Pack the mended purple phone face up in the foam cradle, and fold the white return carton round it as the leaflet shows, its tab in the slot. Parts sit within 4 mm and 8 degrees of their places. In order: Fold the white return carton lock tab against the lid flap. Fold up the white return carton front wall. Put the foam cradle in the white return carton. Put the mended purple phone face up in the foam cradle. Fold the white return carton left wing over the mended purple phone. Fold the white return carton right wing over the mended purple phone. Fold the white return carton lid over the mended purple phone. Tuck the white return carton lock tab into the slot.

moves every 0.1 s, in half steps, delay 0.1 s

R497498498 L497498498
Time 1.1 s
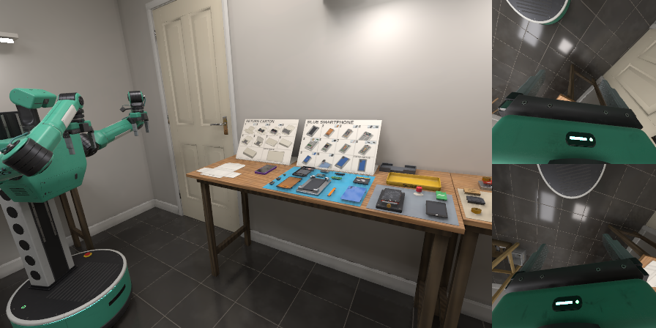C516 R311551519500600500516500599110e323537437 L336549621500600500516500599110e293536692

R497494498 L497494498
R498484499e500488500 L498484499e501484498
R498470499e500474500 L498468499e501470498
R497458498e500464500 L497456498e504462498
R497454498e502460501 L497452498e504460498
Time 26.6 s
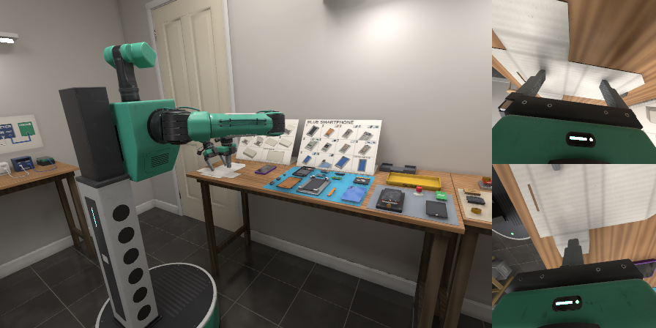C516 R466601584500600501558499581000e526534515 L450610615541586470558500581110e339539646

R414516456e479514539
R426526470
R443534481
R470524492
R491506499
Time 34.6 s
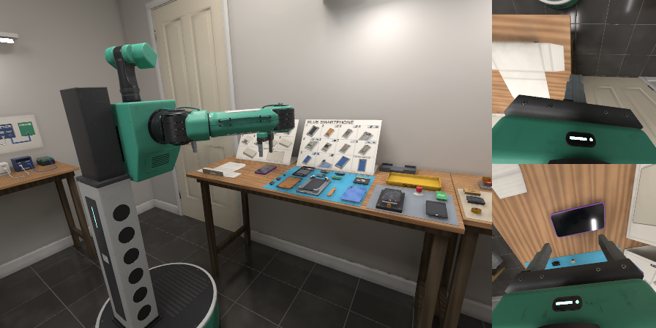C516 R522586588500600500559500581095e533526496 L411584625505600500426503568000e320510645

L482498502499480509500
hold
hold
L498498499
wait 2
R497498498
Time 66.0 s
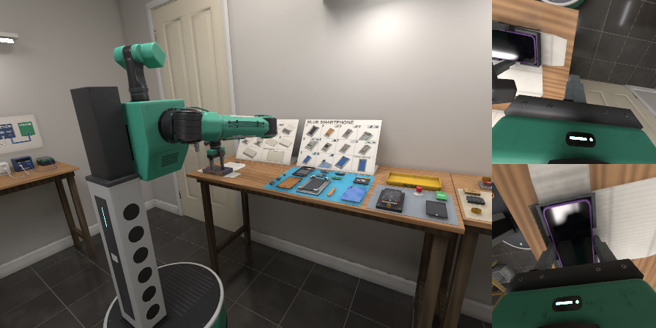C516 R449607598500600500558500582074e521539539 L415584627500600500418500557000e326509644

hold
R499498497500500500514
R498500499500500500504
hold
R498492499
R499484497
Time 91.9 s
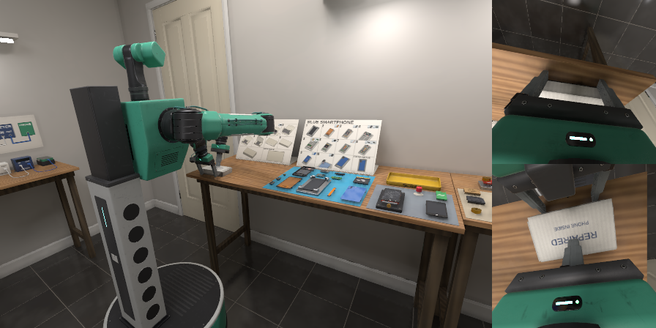C516 R450602600481594473418500557000e518537543 L438610583514597521417501555100e371541641

L506502506
L507500507
L506500506
L506500506
L506500506
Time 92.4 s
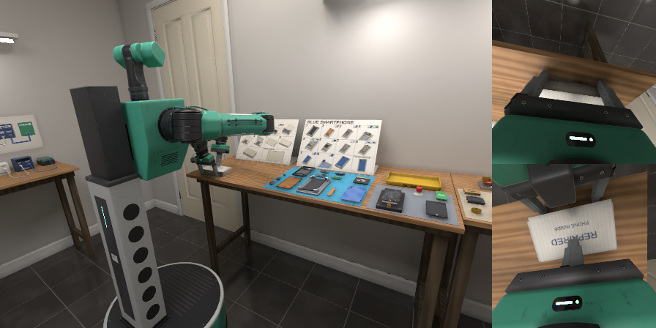C516 R450602600481594473418500557000e518537543 L439611584514597521417500555100e371541641

L504500508
hold
hold
R499496497 L493492493503500499460
R507484497500498500500 L479482481503500499460
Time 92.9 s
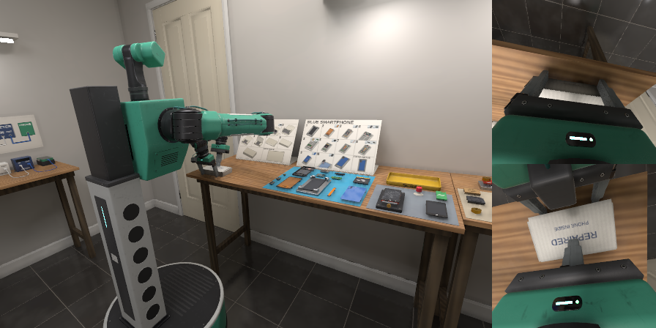C516 R450602600481594473418500557000e518537543 L439611585514597521417500555100e371541641

R523476487512498493500 L456460487496500502460
R540478469524496485500 L438444506489500505460e435460521
R551486452529498486500 L436450539485502504460
R558494445528500490500 L446470570482502505465
R560508446527502492500 L460490591481502504500
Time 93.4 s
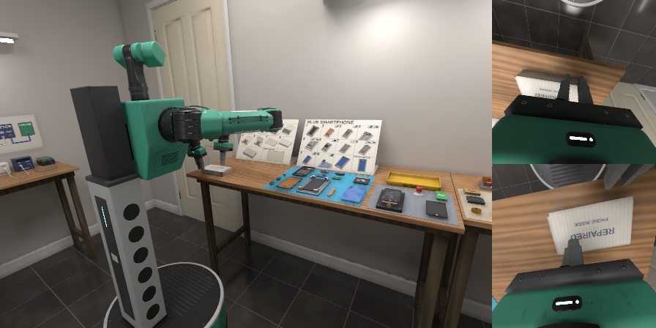C516 R461598591491599492417497556000e529530528 L425600591511599511417503556000e350533646

R558518450524500492500 L474504600479500503500
R538524461516500498500 L490518587481500504500
R520528475506500502500 L506526567484500506500
R502528489502500501500 L514528536491500503500
R491524499 L515524513
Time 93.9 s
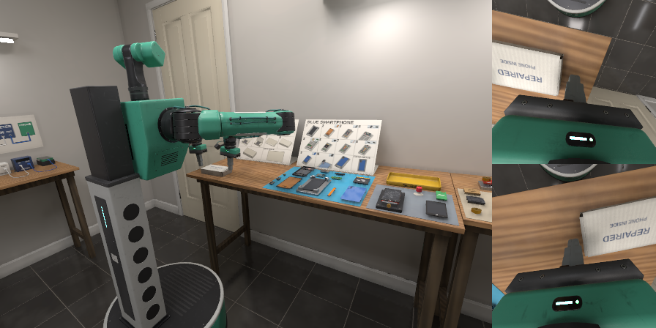C516 R470604582493600505417492555000e537533514 L423604611508600496417509555000e333534646

R483514503e492504519 L515516496
R484502509 L515506488e525500502
R486498510 L514500486
R488500507 L512496486
R491500503 L507498490
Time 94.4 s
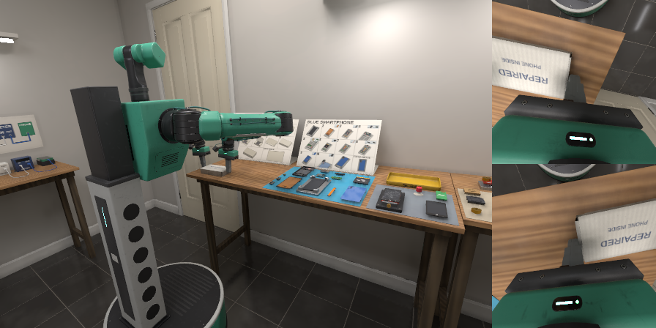C516 R466607584493600505417492555000e535534517 L427607610508600495417509555000e337535646

R492500502 L507498493
hold
L506498494
hold
hold
R504498493 L494496501
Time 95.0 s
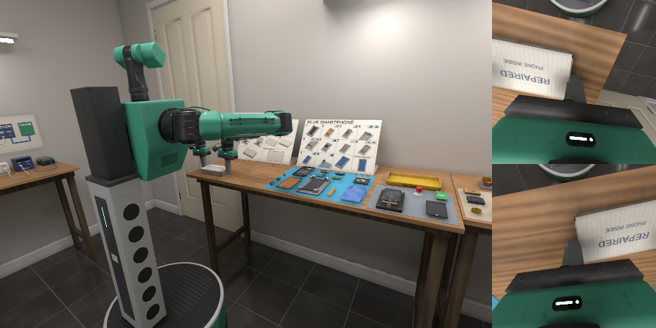C516 R466607585493600504417492555000e535534518 L427607609507600496417508555000e339535646

R514492486 L484490506
R526472476498500499500 L469470513501500503500
R533452469496500495540 L457448517504500508540
R532434459494500491540 L448430513506500509540
R526426450493500488540 L442422504506500509540
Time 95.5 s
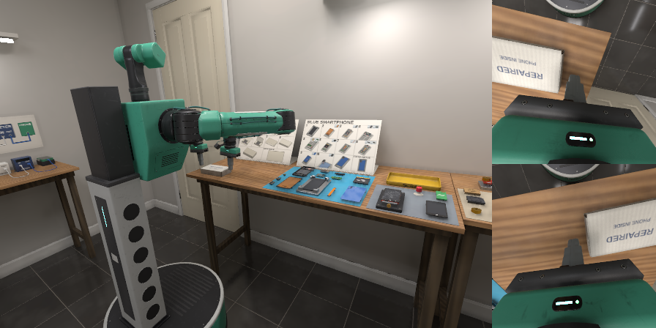C516 R471601580495600503417494555004e537530512 L422601612505600497417506555002e333532646

R518430452496500492540e506478484 L445428496504500508540e460456495
R511440455497500498540e513464463 L452442492502500504540e460464492
R506466470500500500540 L473466494502500501540
R502488489500500500526 L489488498500500500528
L498500499499500502500
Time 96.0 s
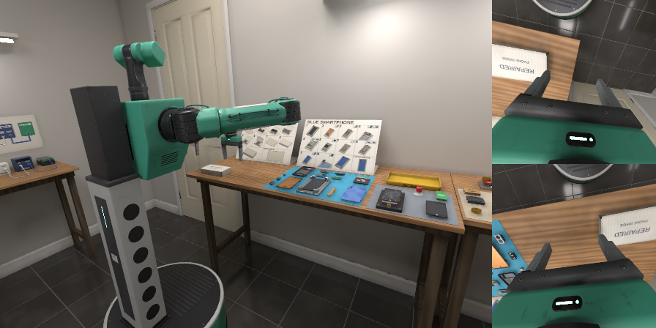C516 R475585569500600501417500555110e541520503 L409584612501600501417500555110e322522645

R500500500 L500500500
hold
hold
hold
hold
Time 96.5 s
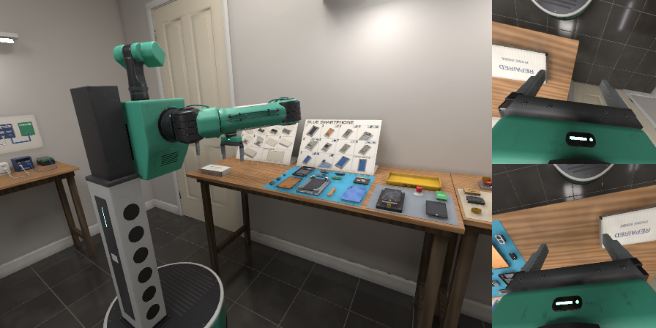C516 R476585569500600500417500555110e541520503 L409584612500600500417500555110e322522645

hold
hold
hold
hold
hold
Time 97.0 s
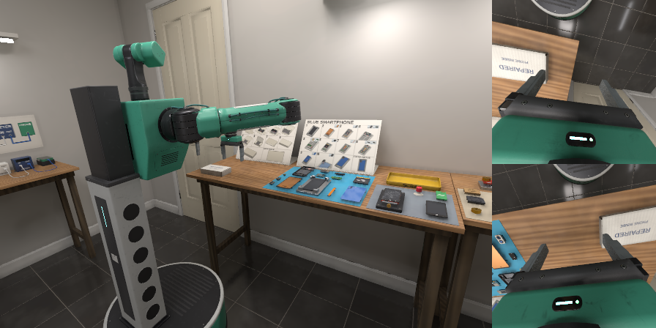C516 R476586569500600500417500555110e541520503 L409584612500600500417500555110e322522645

hold
hold
hold
hold
hold
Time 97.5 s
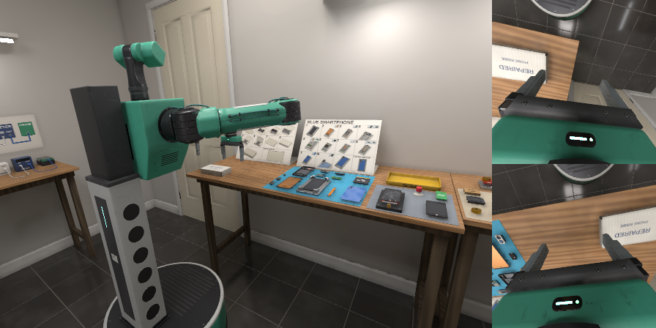C516 R476586569500600500417500555110e541520503 L409584612500600500417500555110e322522645

done
